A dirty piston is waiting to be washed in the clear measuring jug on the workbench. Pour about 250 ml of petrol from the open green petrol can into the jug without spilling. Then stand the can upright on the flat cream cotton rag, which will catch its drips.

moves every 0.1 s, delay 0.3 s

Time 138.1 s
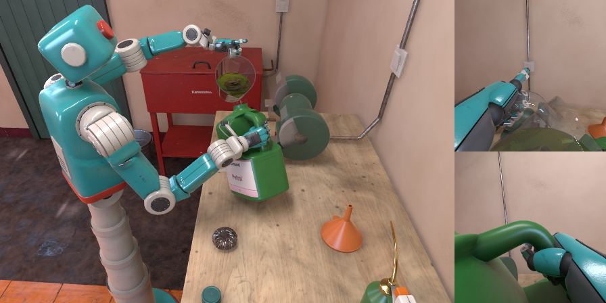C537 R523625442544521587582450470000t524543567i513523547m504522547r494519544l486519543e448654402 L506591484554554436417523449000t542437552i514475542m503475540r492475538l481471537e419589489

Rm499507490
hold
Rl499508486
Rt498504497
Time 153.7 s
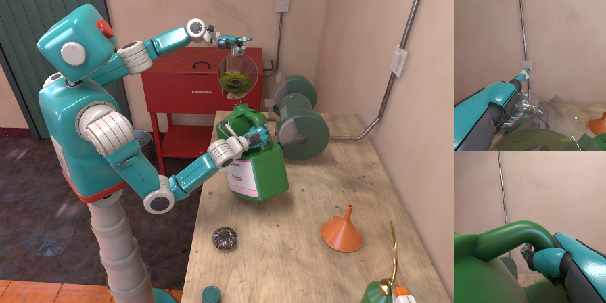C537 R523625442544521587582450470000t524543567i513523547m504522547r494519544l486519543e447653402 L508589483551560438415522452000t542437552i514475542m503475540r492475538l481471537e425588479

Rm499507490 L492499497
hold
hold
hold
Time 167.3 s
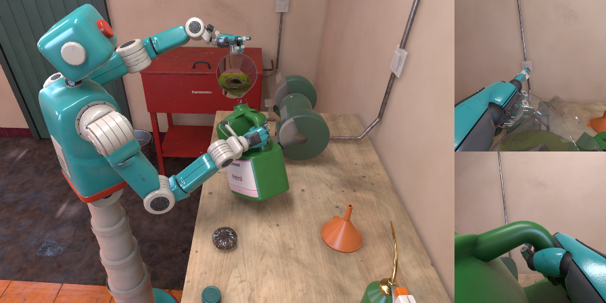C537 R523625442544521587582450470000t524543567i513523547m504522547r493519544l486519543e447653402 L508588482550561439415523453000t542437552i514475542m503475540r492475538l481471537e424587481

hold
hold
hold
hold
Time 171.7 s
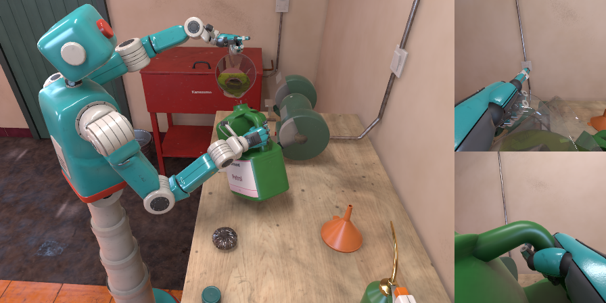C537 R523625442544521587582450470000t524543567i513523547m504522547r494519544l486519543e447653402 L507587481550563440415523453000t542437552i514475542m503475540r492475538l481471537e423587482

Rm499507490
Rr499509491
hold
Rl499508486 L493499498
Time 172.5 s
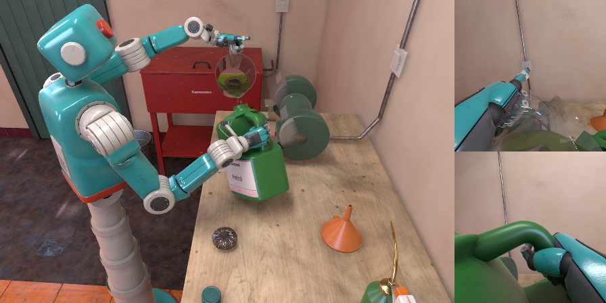C537 R523625442544521587582450470000t524543567i513523547m503522547r494519544l486519543e447653402 L507587481550563440415523453000t542437552i514475542m503475540r492475538l481471537e423587482

Rt498503498
Ri501508488
Rm501507490
Rr499509491
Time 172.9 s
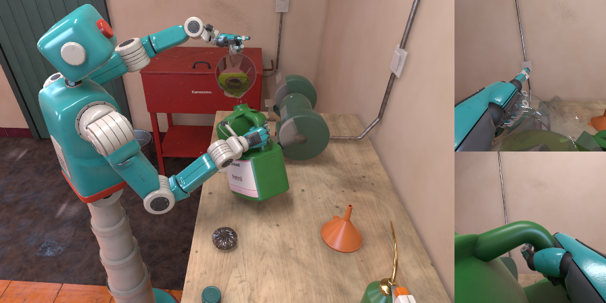C537 R523625442544521587582450470000t524543567i513523547m503522547r494519544l486519543e447653402 L507587481550563441415524454000t542437552i514475542m503475540r492475538l481471537e423587482

hold
Rt499503499
L493499498
hold
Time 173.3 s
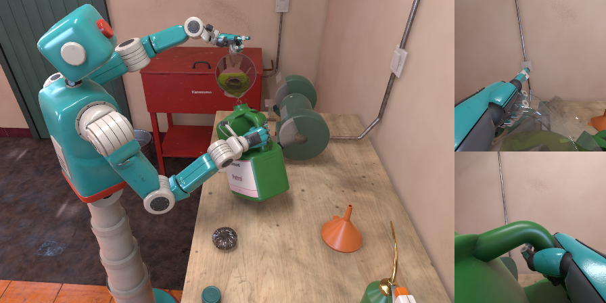C537 R523625442544521587582450470000t523543567i513523547m504522547r494519544l486519543e447653402 L507587481550563441415524454000t542437552i514475542m503475540r492475538l481471537e423587482

hold
hold
Rl500509486
Rm500507491 L493499498501500500500
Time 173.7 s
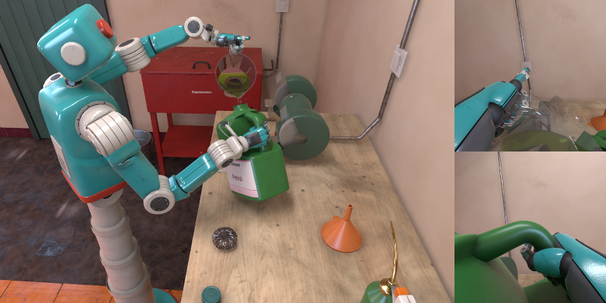C537 R523625442544521587582450470000t524543568i513523547m504522547r494519544l486519543e447653402 L507587481550563441415524454000t542437552i514475542m503475540r492475538l481471537e423587482

Rt499504497
hold
hold
hold
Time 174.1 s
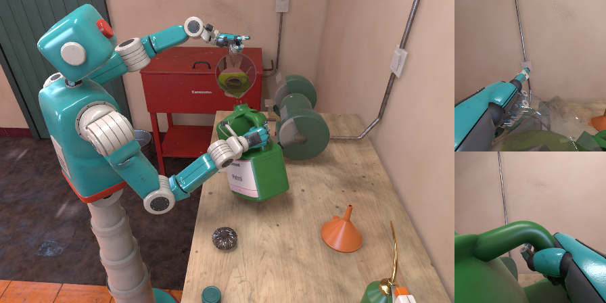C537 R523625442544521587582450470000t524543568i513523547m504522547r494519544l486519543e447653402 L507587481550563441415524454000t542437552i514475542m503475540r492475538l481471537e423587482

hold
hold
Rm499507490
hold
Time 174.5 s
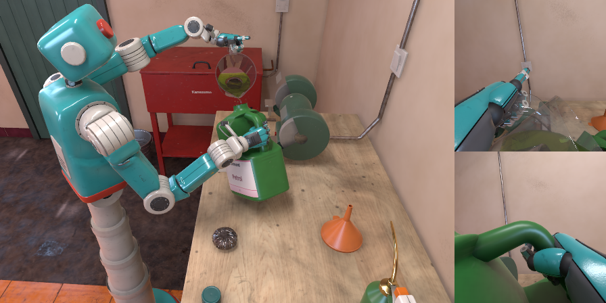C537 R523625442544521587582450470000t524543567i513523547m504522547r494519544l486519543e447653402 L507587481550563441415524454000t542437552i514475542m503475540r492475538l481471537e423587482

hold
Rm500507490
Rl499508486
hold
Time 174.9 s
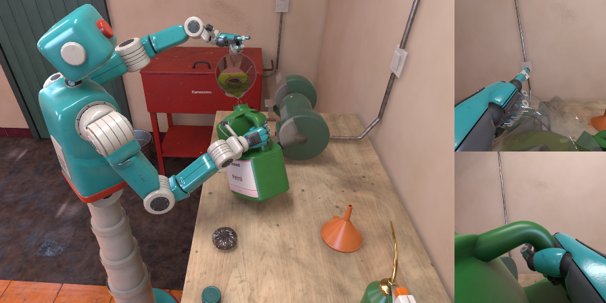C537 R523625442544521587582450470000t524543567i513523547m503522547r494519544l486519543e447653402 L507587481550563441415524454000t542437552i514475542m503475540r492475538l481471537e423587482

Rt498504498
hold
Rm501507490 L493499497
hold
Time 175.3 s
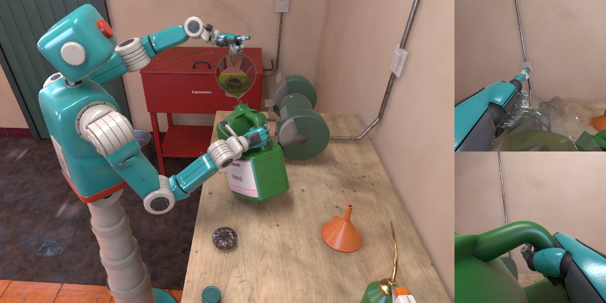C537 R523625442544521587582450470000t524543567i513523547m503522547r494519544l486519543e447653402 L507587481550563441415524454000t542437552i514475542m503475540r492475538l481471537e423587482

hold
L493499498501500501500
hold
Ri502507488
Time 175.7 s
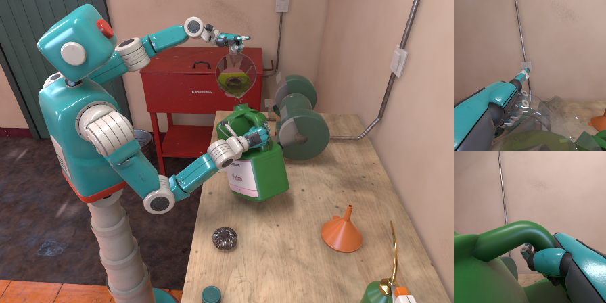C537 R523625442544521587582450470000t523543567i513523547m504522547r494519544l486519543e447653402 L507587481550563441415524454000t542437552i514475542m503475540r492475538l481471537e423587482

Rm500507490
hold
hold
hold
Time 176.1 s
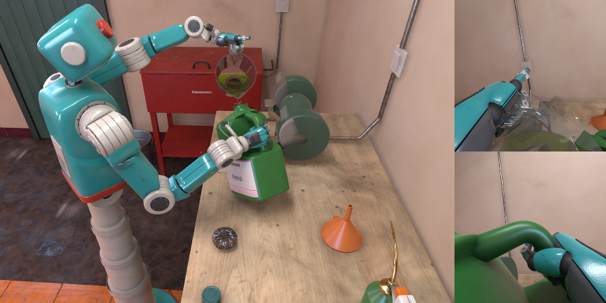C537 R523625442544521587582450470000t523543567i513523547m504522547r494519544l486519543e447653402 L507587481549564441414524454000t542437552i514475542m503475540r492475538l481471537e423586482

Rl500509486
hold
Rt499504498 L492499498501499500500
hold
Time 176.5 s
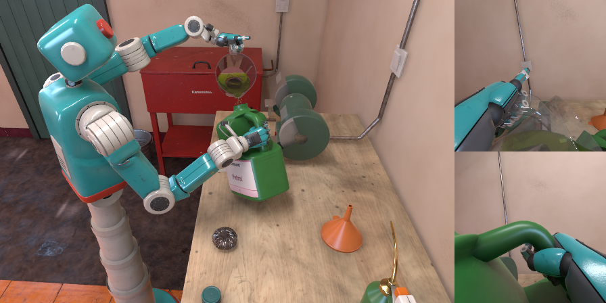C537 R523625442544521587582450470000t524543567i513523547m504522547r494519544l486519543e447653402 L507587481549564441414524454000t542437552i514475542m503475540r492475538l481471537e423586482

hold
Rt499504497
L494499498
hold
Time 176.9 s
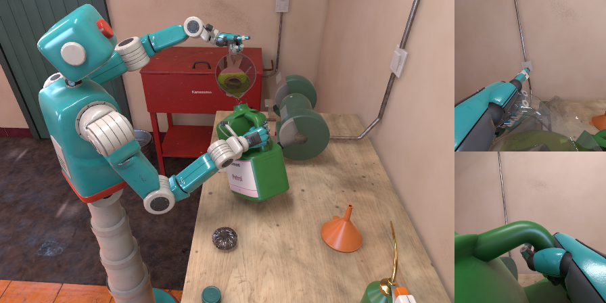C537 R523625442544521587582450470000t524543568i513523547m504522547r494519544l486519543e447653402 L507587481550564442415524453000t542437552i514475542m503475540r492475538l481471537e423586483

hold
hold
hold
hold
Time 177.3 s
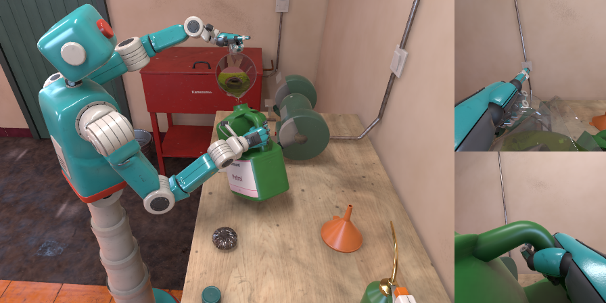C537 R523625442544521587582450470000t524543567i513523547m504522547r494519544l486519543e447653402 L507587481550564442415524453000t542437552i514475542m503475540r492475538l481471537e423586482

Rm499507490
Rl499508486
hold
Rt498504498i501508488
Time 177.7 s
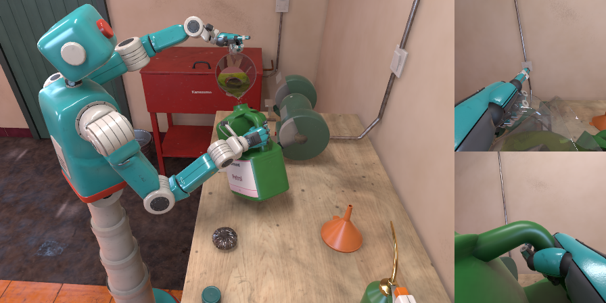C537 R523625442544521587582450470000t524543567i513523547m504522547r494519544l486519543e447653402 L507587481550564442415524453000t542437552i514475542m503475540r492475538l481471537e423586482

Rm500507490r498509491
hold
hold
Rm501507490
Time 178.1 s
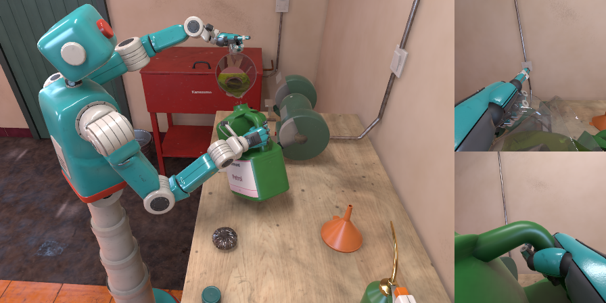C537 R523625442544521587582450470000t524543567i513523547m503522547r494519544l486519543e447653402 L507587481550564442415524453000t542437552i514475542m503475540r492475538l481471537e423586482

hold
hold
Rr500509491
hold
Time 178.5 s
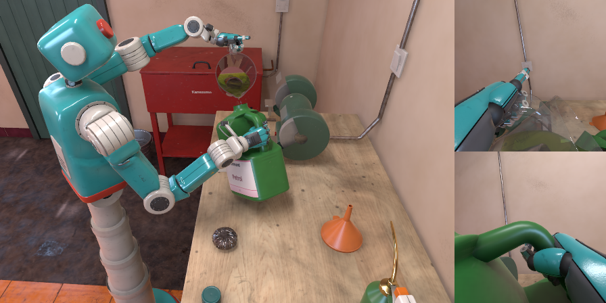C537 R523625442544521587582450470000t524543567i513523547m504522547r493519544l486519543e447653402 L507587481550564442415524453000t542437552i514475542m503475540r492475538l481471537e423586482

hold
hold
hold
Rl500509486
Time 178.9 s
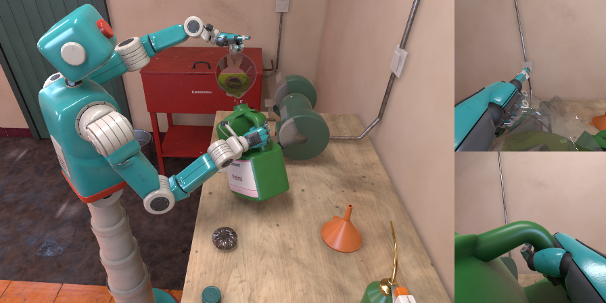C537 R523625442544521587582450470000t524543567i513523547m504522547r494519544l486519543e447653402 L507587481550564442415524453000t542437552i514475542m503475540r492475538l481471537e423586482

hold
hold
hold
hold
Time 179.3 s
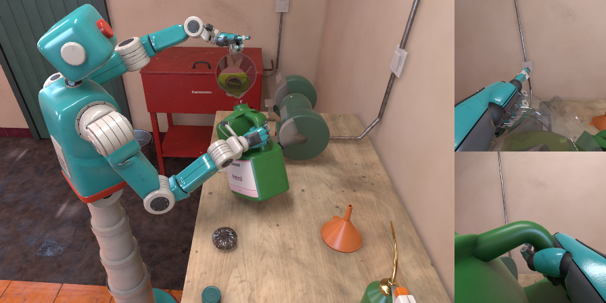C537 R523625442544521587582450470000t524543567i513523547m504522547r494519544l486519543e447653402 L507587481550564442415524453000t542437552i514475542m503475540r492475538l481471537e423586482

hold
hold
hold
Rm500507489
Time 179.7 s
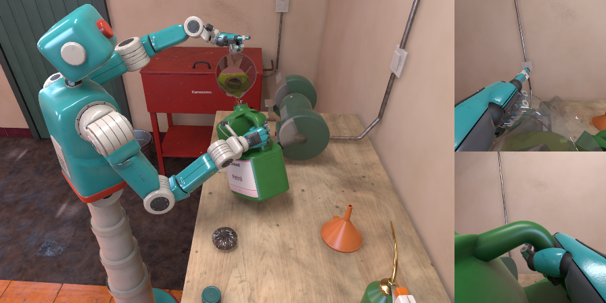C537 R523625442544521587582450470000t524543567i513523547m504522547r494519544l486519543e447653402 L507587481550564442415524453000t542437552i514475542m503475540r492475538l481471537e423586482

hold
hold
hold
hold
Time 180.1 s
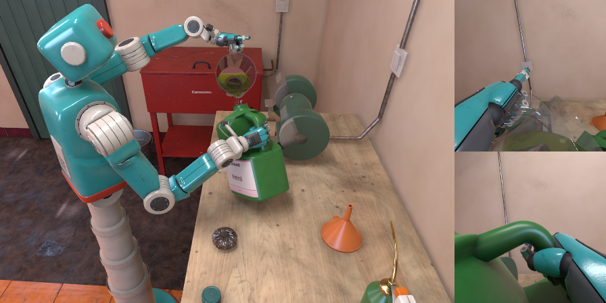C537 R523625442544521587582450470000t524543567i513523547m504522547r494519544l486519543e447653402 L507587481550564442415524453000t542437552i514475542m503475540r492475538l481471537e423586482

hold
Rl499508486
Rm499507490
hold
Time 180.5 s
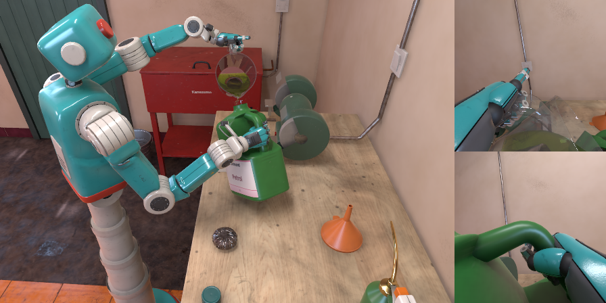C537 R523625442544521587582450470000t524543567i513523547m504522547r494519544l486519543e447653402 L507587481550564442415524453000t542437552i514475542m503475540r492475538l481471537e423586482

hold
Rm500507490
hold
L493499498501500500500
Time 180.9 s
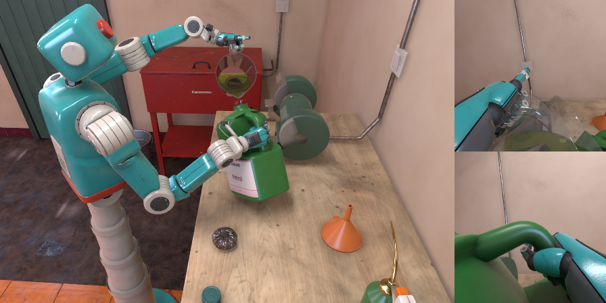C537 R523625442544521587582450470000t524543567i513523547m503522547r494519544l486519543e447653402 L507587481550564442415524453000t542437552i514475542m503475540r492475538l481471537e423586482

hold
hold
Rm501507490
hold
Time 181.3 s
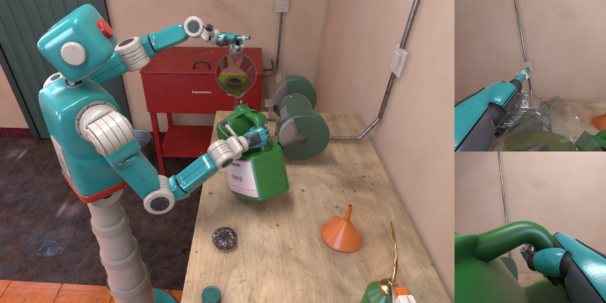C537 R523625442544521587582450470000t524543567i513523547m503522547r494519544l486519543e447653402 L507587481550565442415524454000t542437552i514475542m503475540r492475538l481471537e423586482

hold
L494499498
hold
Rl500509486
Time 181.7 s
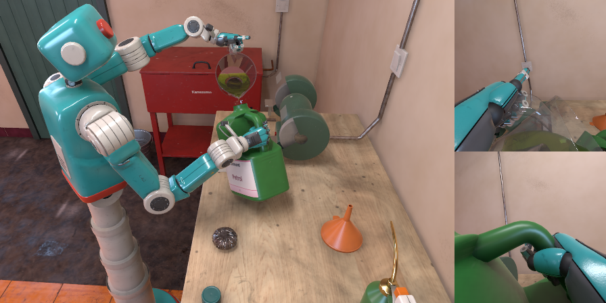C537 R523625442544521587582450470000t524543567i513523547m504522547r494519544l486519543e447653402 L507587481550565442415525454000t542437552i514475542m503475540r492475538l481471537e423586482

Rm500507490r499508490 L493499498501500500500
hold
hold
hold
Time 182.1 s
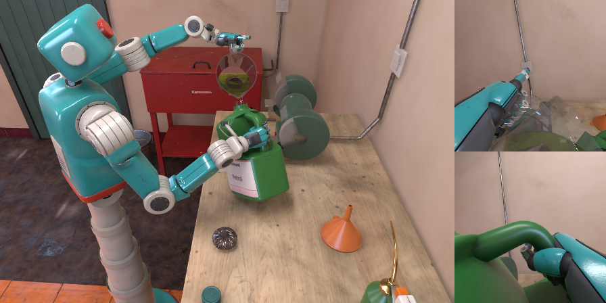C537 R523625442544521587582450470000t524543567i513523547m504522547r494519544l486519543e447653402 L507587480550565442415525454000t542437552i514475542m503475540r492475538l481471537e423586481

hold
hold
Rr500509491
hold
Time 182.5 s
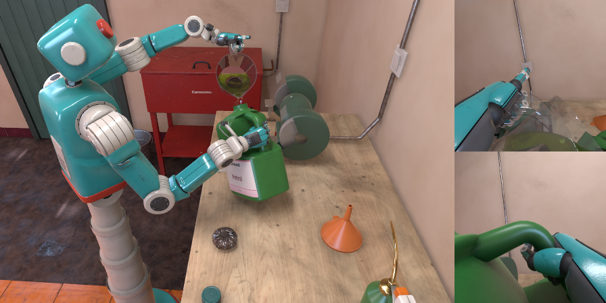C537 R523625442544521587582450470000t524543567i513523547m504522547r494519544l486519543e447653402 L507586481550565443415525454000t542437552i514475542m503475540r492475538l481471537e423586481

hold
hold
hold
hold
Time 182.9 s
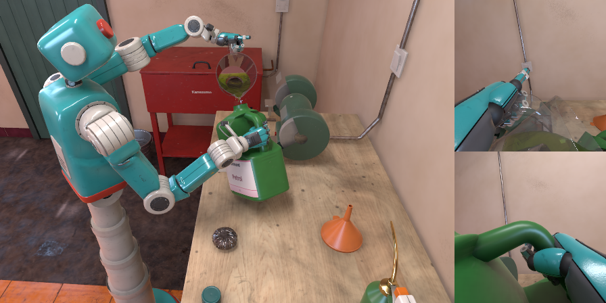C537 R523625442544521587582450470000t524543567i513523547m504522547r495519544l486519543e447653402 L507586480550565443415525454000t542437552i514475542m503475540r492475538l481471537e423586481

Ri502507488l499508486
Rr499509491
hold
Rm499507491 L493499498
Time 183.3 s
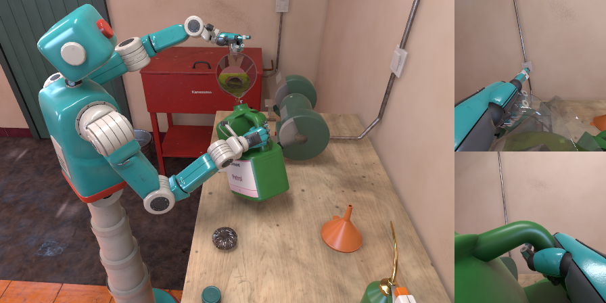C537 R523625442544521587582450470000t524543567i513523547m504522547r495519544l486519543e447653402 L507586481550565443415525454000t542437552i514475542m503475540r492475538l481471537e423586481

L493499498501500501500
hold
hold
Rm500507490
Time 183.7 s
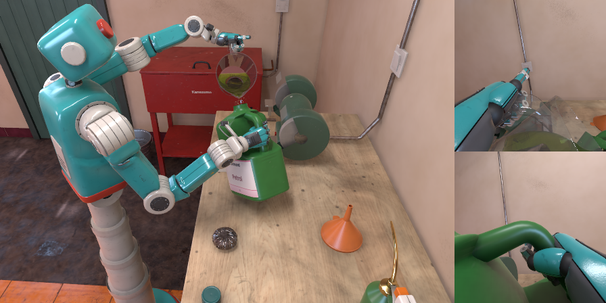C537 R523625442544521587582450470000t524543567i513523547m503522547r494519544l486519543e447653402 L507586481550565443415525454000t542437552i514475542m503475540r492475538l481471537e423586481

hold
hold
Rm501507490
L493499497
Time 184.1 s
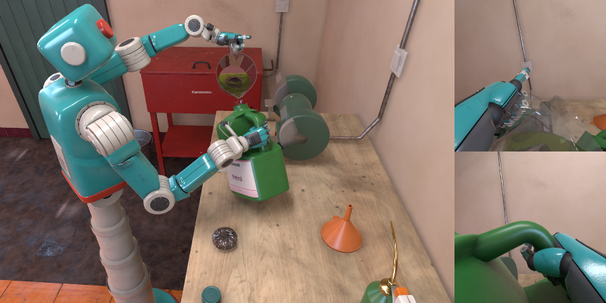C537 R523625442544521587582450470000t524543567i513523547m503522547r494519544l486519543e447653402 L507586480550566443415525454000t542437552i514475542m503475540r492475538l481471537e424586480

Ri501507488
hold
hold
Rr499509491l500509486 L492500499501500500500
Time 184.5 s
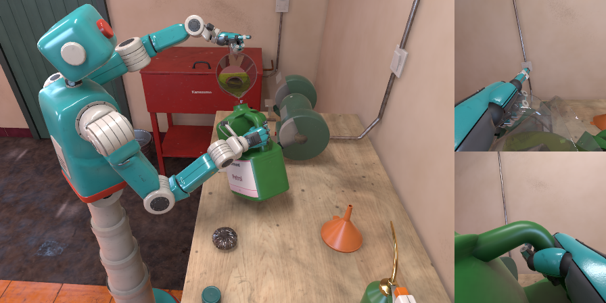C537 R523625442544521587582450470000t524543567i513523547m504522547r494519544l486519543e447653402 L507586480550566443415525454000t542437552i514475542m503475540r492475538l481471537e424586480

hold
Rm500507490 L493500498
hold
L493499497
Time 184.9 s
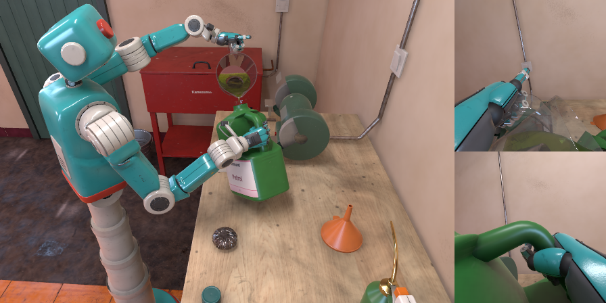C537 R523625442544521587582450470000t524543567i513523547m504522547r494519544l486519543e447653402 L507586480550566443415525454000t542437552i514475542m503475540r492475538l481471537e424586480

hold
hold
hold
hold
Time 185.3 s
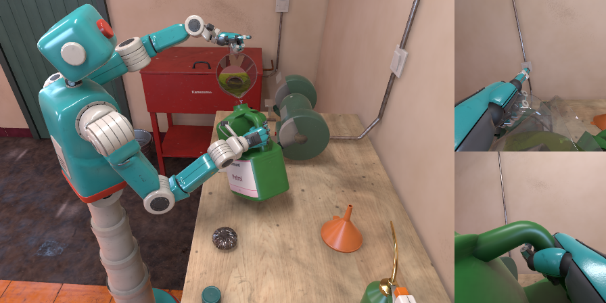C537 R523625442544521587582450470000t524543567i513523547m504522547r494519544l486519543e447653402 L508586480550566443415525454000t542437552i514475542m503475540r492475538l481471537e424586480

hold
hold
hold
Rl499508486
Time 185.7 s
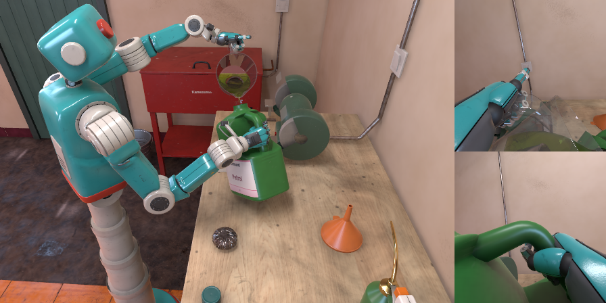C537 R523625442544521587582450470000t524543567i513523547m504522547r494519544l486519543e447653402 L507586480550566443415525454000t542437552i514475542m503475540r492475538l481471537e424585480

hold
L493499498501500500500
hold
hold
